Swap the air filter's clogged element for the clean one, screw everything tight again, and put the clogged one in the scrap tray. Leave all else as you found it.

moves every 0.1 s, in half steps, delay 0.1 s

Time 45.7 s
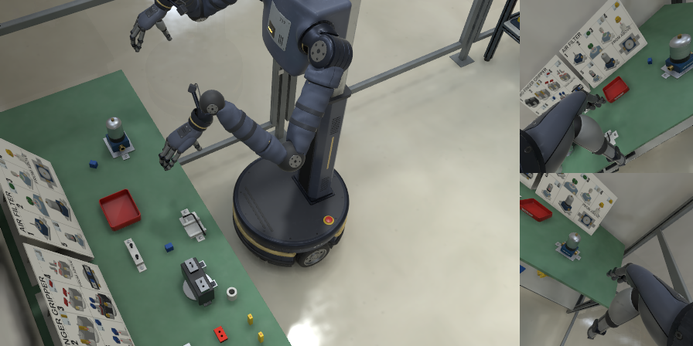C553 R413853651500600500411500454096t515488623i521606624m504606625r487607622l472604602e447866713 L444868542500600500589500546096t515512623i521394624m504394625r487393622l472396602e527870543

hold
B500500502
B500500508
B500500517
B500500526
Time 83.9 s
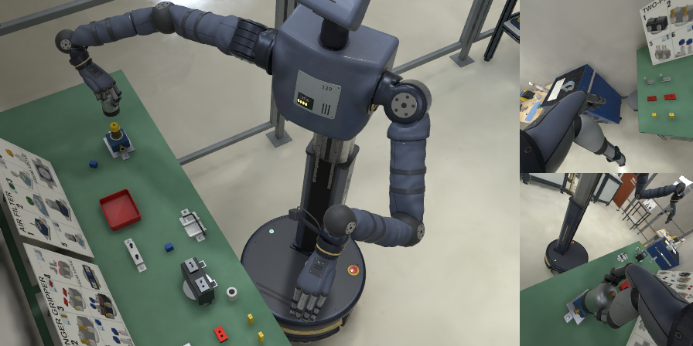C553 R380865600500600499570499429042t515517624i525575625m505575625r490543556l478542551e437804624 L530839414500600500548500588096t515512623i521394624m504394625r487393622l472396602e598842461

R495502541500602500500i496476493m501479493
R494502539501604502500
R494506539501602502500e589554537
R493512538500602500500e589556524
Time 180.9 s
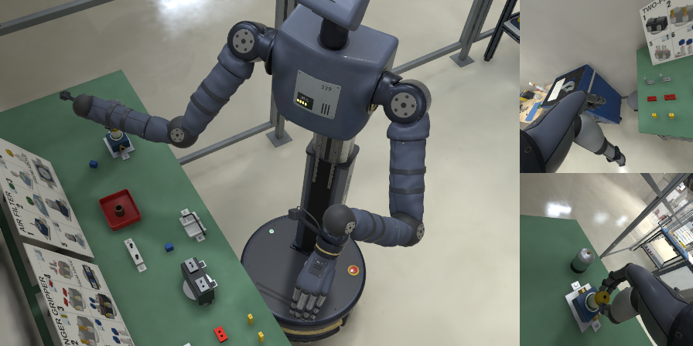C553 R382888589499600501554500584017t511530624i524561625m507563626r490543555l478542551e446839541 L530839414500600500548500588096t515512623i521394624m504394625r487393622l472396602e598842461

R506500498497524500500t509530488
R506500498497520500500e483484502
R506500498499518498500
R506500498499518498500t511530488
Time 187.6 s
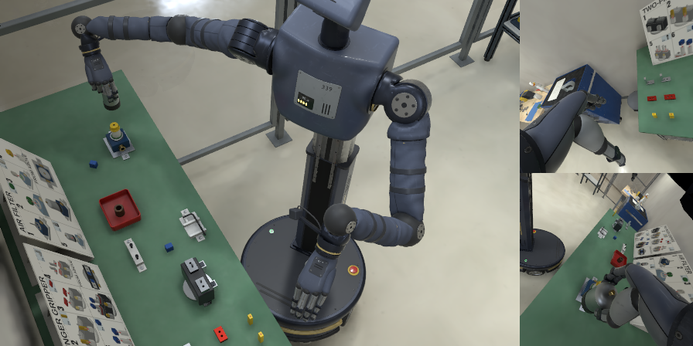C553 R380868604500600501559501419043t515518624i526576625m507576625r490543556l478541551e438809622 L530839414500600500548500588096t515512623i521394624m504394625r487393622l472396602e598842461

R510498450499404498500e445438463
R509498452499406498500e452442459
R509502458498416501500e463454466
R505508466500430500500
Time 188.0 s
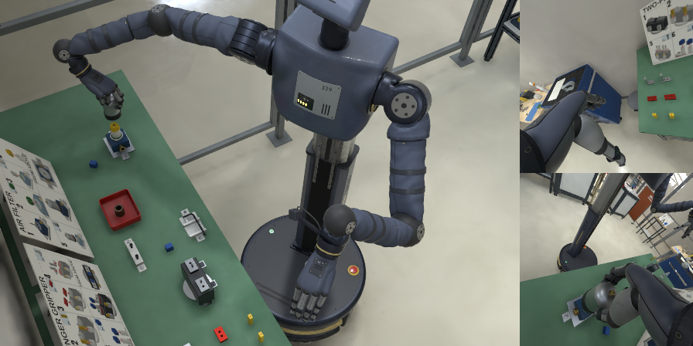C553 R382868593500600501598500479043t515518624i526576625m507576625r490543556l478542551e427797614 L530839414500600500548500588096t515512623i521394624m504394625r487393622l472396602e598842461

R505514478499448498500
R501514489500468500500
R502510496500484500500
Rt506544483i495475493m499478493
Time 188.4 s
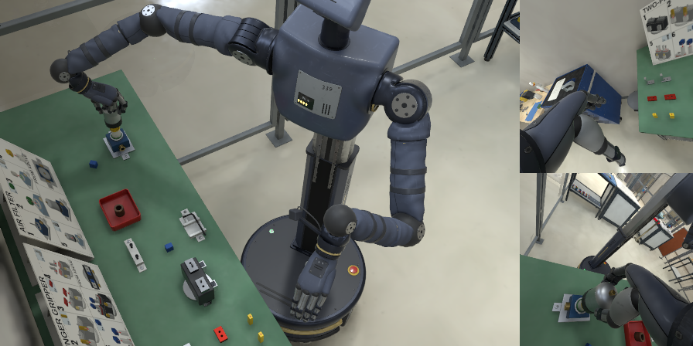C553 R383871589500600500599500512043t515518624i526576625m507576625r490543556l478542551e425796610 L530839414500600500548500588096t515512623i521394624m504394625r487393622l472396602e598842461

R501500502
hold
R503502500
R500522500
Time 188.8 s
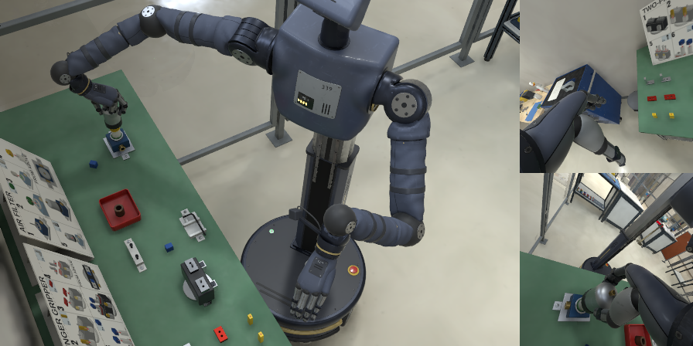C553 R383871589500600500599500514043t517518624i523576625m506575625r490543556l478542551e425797610 L530839414500600500548500588096t515512623i521394624m504394625r487393622l472396602e598842461

R498544501
R499556498
R500558500
R502544499
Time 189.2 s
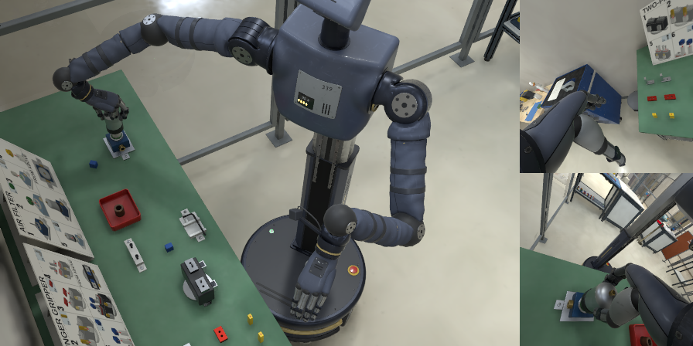C553 R383881589500600500599500514043t517518624i523576625m506575625r490543556l478542551e426807606 L530839414500600500548500588096t515512623i521394624m504394625r487393622l472396602e598842461

R502526499
R500518500
R501516502t503544482m500479493
hold
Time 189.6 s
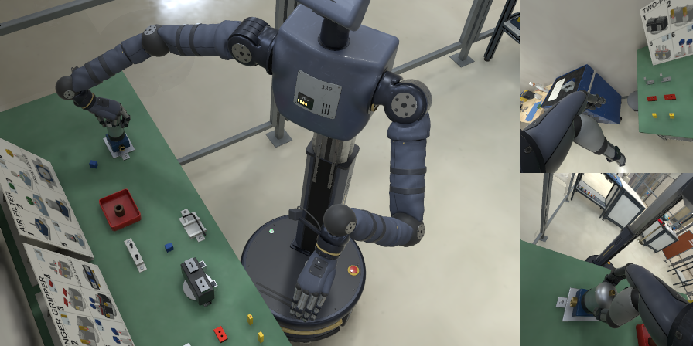C553 R383887589500600500599500514043t517518624i523576625m506575625r490543556l478542551e426810604 L530839414500600500548500588096t515512623i521394624m504394625r487393622l472396602e598842461

hold
hold
R501506502500508500500t502544483
R501506502500518500500
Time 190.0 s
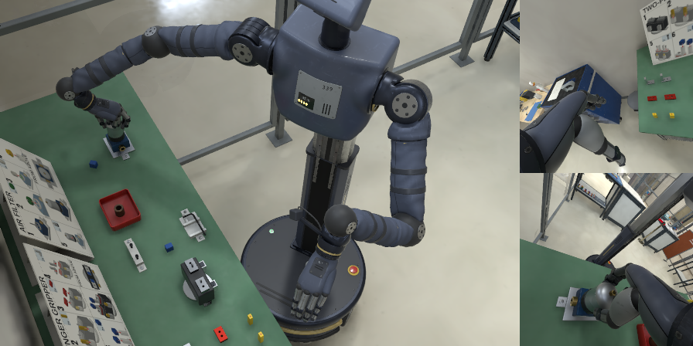C553 R383888589500600500599500514043t517517624i523576625m506575625r490543556l478542551e426810603 L531839414500600500548500588096t515512623i521394624m504394625r487393622l472396602e598842461

R504506502500526500500
R503506500500538500500
R503506500499566498500
R503506500499592498500
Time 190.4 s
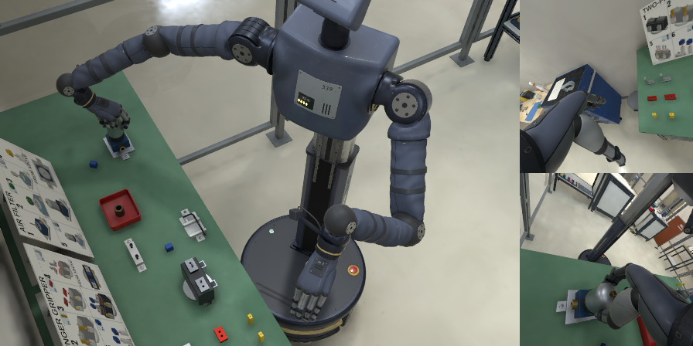C553 R383888589499600500600501494043t514517624i523575625m506575625r490543556l478542551e427811604 L530839414500600500548500588096t515512623i521394624m504394625r487393622l472396602e598842461

R503508500500602500500
R503508500500602500500e543492571
R504508499500602500500e555494579
R503508500500606500500e574504584
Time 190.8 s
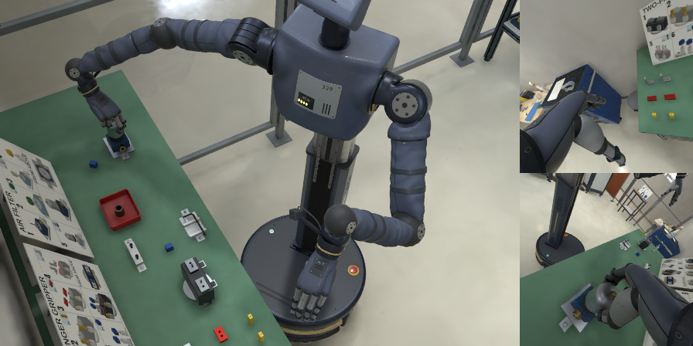C553 R383888589500600500571501429043t513517624i523575625m506575625r490543556l478542551e433810615 L531839414500600500548500588096t515512623i521394624m504394625r487393622l472396602e598842461

R501508502498608501500t507545483i498478494e585510580
R501506502498606501500e595526568
R501506502499604498500e601544550
R501508502499602498500e597546536
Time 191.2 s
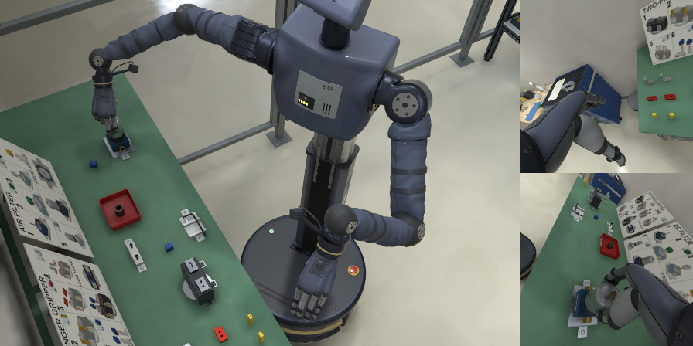C553 R383888589500600501490501401043t512517624i524574625m506575625r490543556l478542551e455815634 L531839414500600500548500588096t515512623i521394624m504394625r487393622l472396602e598842461

R501508502500596500500e585536525
R504508502500588500500t509546483i497477494e576546509
R503508500500584500500e575572483
R503508500500584500500e568582466
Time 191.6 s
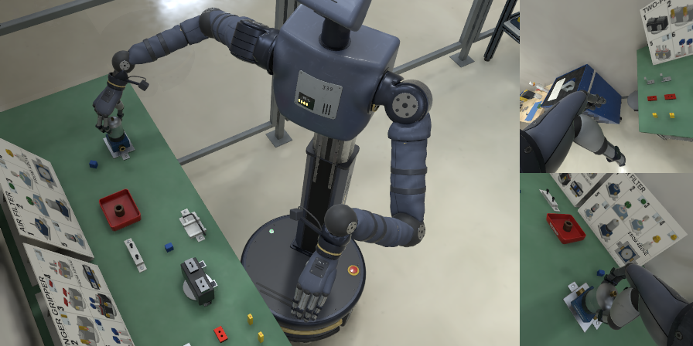C553 R383888589500600500434500425042t512517624i525575625m506575625r490543556l478542551e468821637 L531839414500600500548500588096t515512623i521394624m504394625r487393622l472396602e598842461

R503508500500584500500e555580453
R503508500500592500500e542586435
R503508500500602500500t509545483i496476493e530590411
R503508500500606500500
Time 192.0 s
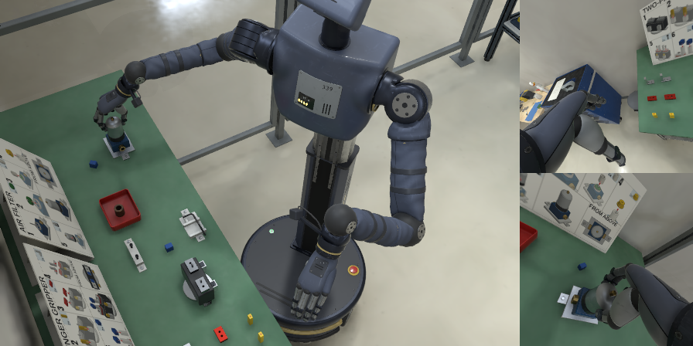C553 R383888589499600500400499490042t513517624i525575625m506575625r490543556l478542551e481844622 L531839414500600500548500588096t515512623i521394624m504394625r487393622l472396602e598842461

R503508500500606497500
R503508500500606497500
R502508499502608499500
R502508499502608499500e446520394
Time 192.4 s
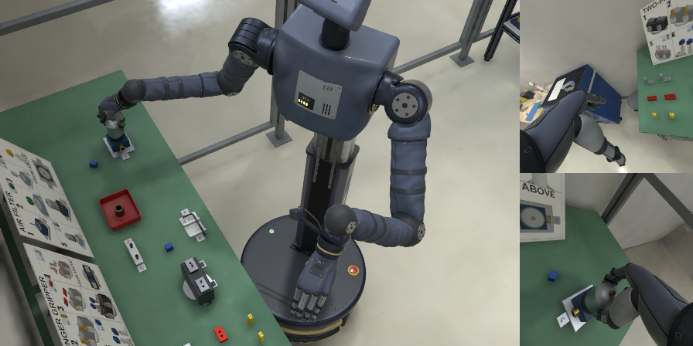C553 R383888589500600499418500557043t515517624i524575625m506575625r490543556l478542551e478855603 L531839414500600500548500588096t515512623i521394624m504394625r487393622l472396602e598842461

R502508499502606499500e435504403
R500508500502606499500e429492405
R500508500499608498500e426482395
R498506501499608498500e423468374
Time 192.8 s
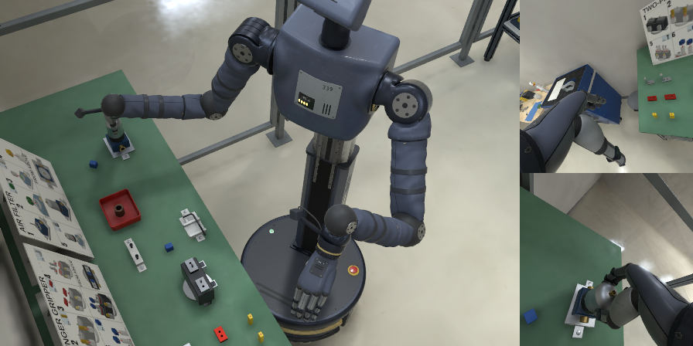C553 R383888589499600500484500599043t516517624i524575625m506575625r490543556l478542551e465856581 L531839414500600500548500588096t515512623i521394624m504394625r487393622l472396602e598842461

R498506501502606499500e417446366
R500506503502606499500e409422388
R500506503500606500500e402404426
R500506503500606500500e401394464
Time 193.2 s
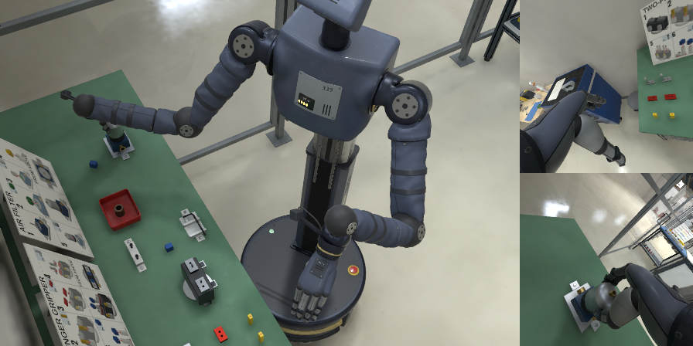C553 R383888589499600500560500580043t516517624i524575625m506574625r490543556l478542551e447845554 L531839413500600500548500588096t515512623i521394624m504394625r487393622l472396602e598842461

R501506504499606498500e406392501
R501506504499606498500e418400531
R501506502500606500500m500481494e435418548
R501506502500576500500
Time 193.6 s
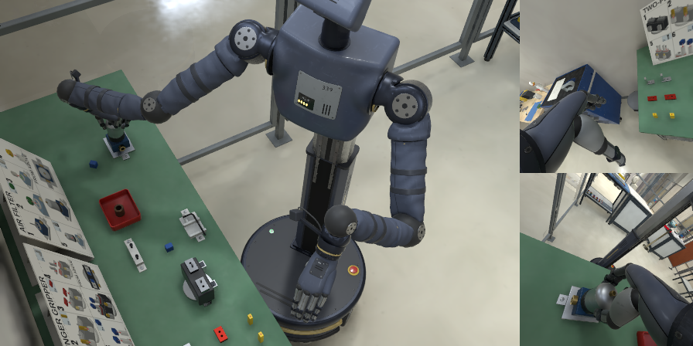C553 R383888589500600500599500513043t516517624i524575625m506574625r490543556l478542551e427822552 L531839413500600500548500588096t515512623i521394624m504394625r487393622l472396602e598842461

R503506503499532498500
hold
hold
R503504503t504531492i497484497m501488497
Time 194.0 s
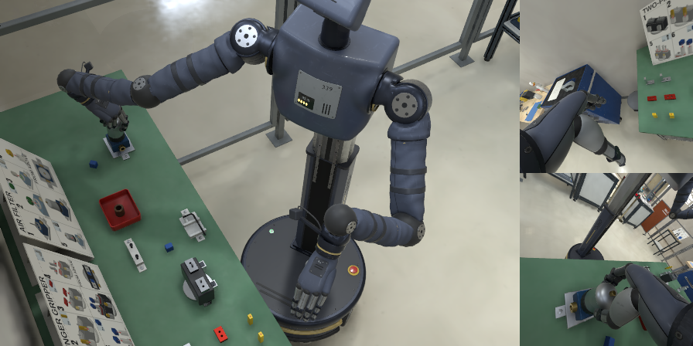C553 R383888589500600500598500480043t516517624i524575625m506574625r490543556l478542551e423816558 L531839414500600500548500588096t515512623i521394624m504394625r487393622l472396602e598842461

R503502503500500500500t500508499i499496499m500497499
R503502503500496500500t500499500i500501500m500501500
R503500503500486500500t500498500i500502500m500502500e501498489
R503500503501450502500t500497500i500503500m500503500
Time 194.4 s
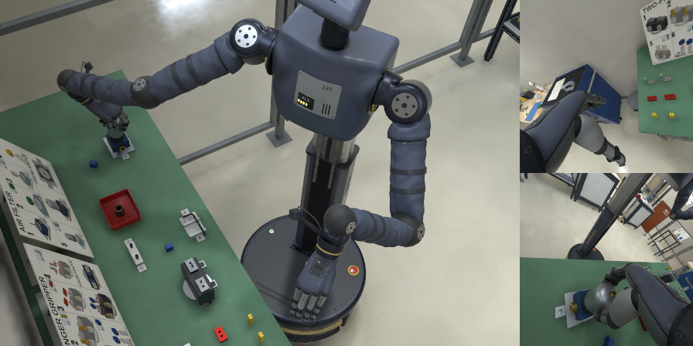C553 R383888589500600499598500481046t516515624i524576625m505575625r490543556l478542551e423817557 L530839414500600500548500588096t515512623i521394624m504394625r487393622l472396602e598842461

R501500502501414502500t500495499i500505500m500505500r500499501l500500501
R502500499502398499500t499492499i500508500m500510500r500498504l501498503
R502500499502394499500t499495500i500505500m501506500r500499503l501498505e559542421
R500500500501394502500t499499501r500499506l500499504
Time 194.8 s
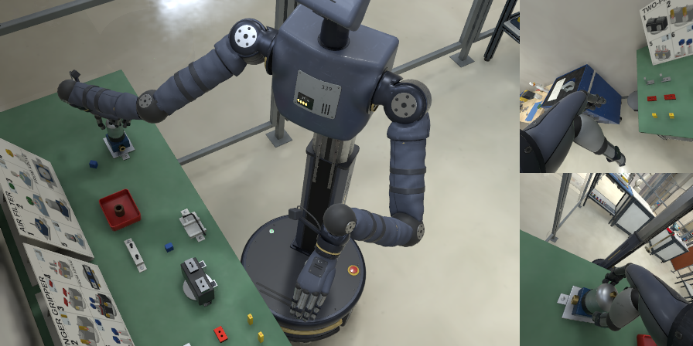C553 R383888589500600499593501536058t516509624i524582625m505582625r490542557l478541552e429822545 L530839414500600500548500588096t515512623i521394624m504394625r487393622l472396602e598842461

R500498500501394502500t500502501l500500502
R501500502503392500500r500500503l500500502
R501500502503392500500r500500502
R500500500501394502500t500501500r500500502l501500502
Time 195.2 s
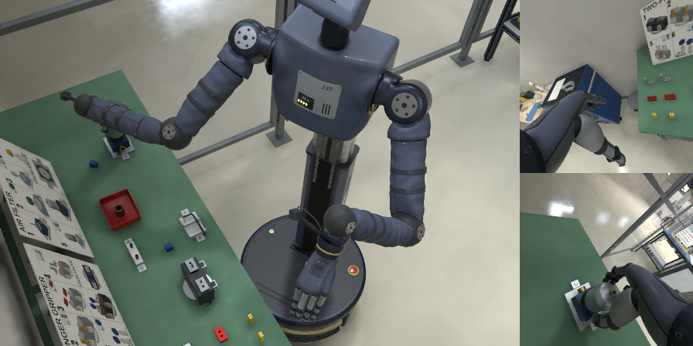C553 R383888589500600499538501592061t515508625i524584625m506585625r490541563l478540557e446832530 L530839414500600500548500588096t515512623i521394624m504394625r487393622l472396602e598842461

R500500500501394502500
R500500503501394502500r500500502l501500501
R501500504501394502500r500499501l500500501
R501500504501394502500
